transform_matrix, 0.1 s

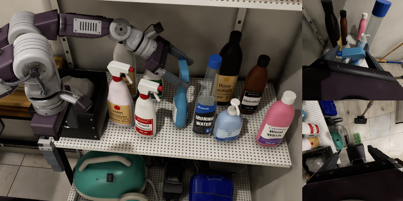R 470 -11 316, 0 0 -100, 0 -100 0, 110. L 752 345 236, 82 -2 -57, -10 -99 -10, 93. Camera 710 -384 913, -7 66 -75, 99 10 0
right matrix: 1.000 0.000 -0.002 0.470 0.000 -1.000 -0.002 -0.011 -0.002 0.002 -1.000 0.316; gripper: 0.110
left matrix: 0.560 -0.096 0.823 0.752 -0.137 -0.990 -0.022 0.345 0.817 -0.100 -0.568 0.236; gripper: 0.093

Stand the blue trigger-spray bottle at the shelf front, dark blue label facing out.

right matrix: 1.000 0.000 -0.001 0.469 0.000 -1.000 -0.001 -0.012 -0.001 0.001 -1.000 0.317
left matrix: 0.557 -0.097 0.825 0.751 -0.138 -0.990 -0.023 0.345 0.819 -0.101 -0.565 0.239; gripper: 0.075
